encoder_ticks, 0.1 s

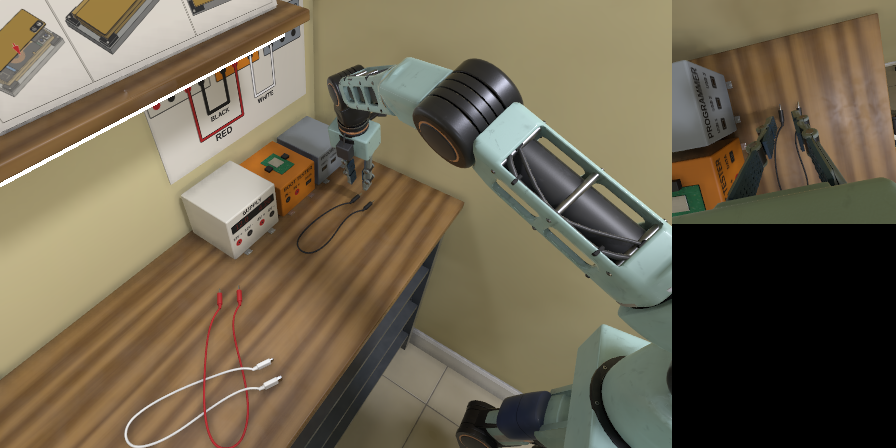R joints 13 67 -32 60 20 54 58, 597 -373 84, -2 -24 -97, -100 8 0, 29. Torso joints 409. Camera 306 336 761, 30 -60 -74, -89 -46 2
2195,2812,1683,2725,2280,2657,2703,29,409

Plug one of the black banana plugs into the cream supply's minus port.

2194,2810,1682,2732,2281,2650,2702,29,409
